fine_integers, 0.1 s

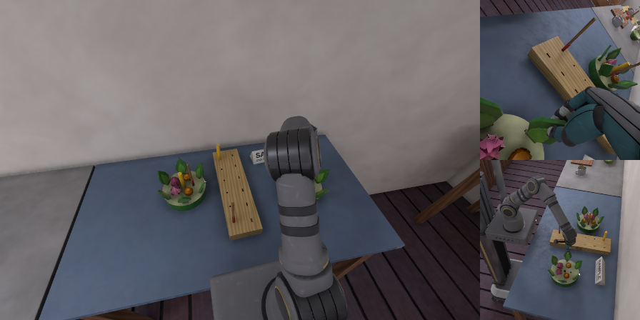R 456 -126 119, 7 -31 -95, -2 95 -31, 4, tips 12 31 104, 17 47 106, 4 48 106. Base. Camera 17 140 745, 66 -15 -74, -23 -97 0
45601,-12641,11923,-483,30380,-4891,360,1223,3112,10430,1728,4704,10560,370,4760,10574,0,0,0

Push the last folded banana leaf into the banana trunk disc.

45592,-12607,11296,-479,30382,-4890,0,1282,4100,10097,1696,4096,10347,396,4341,10409,22,1,1
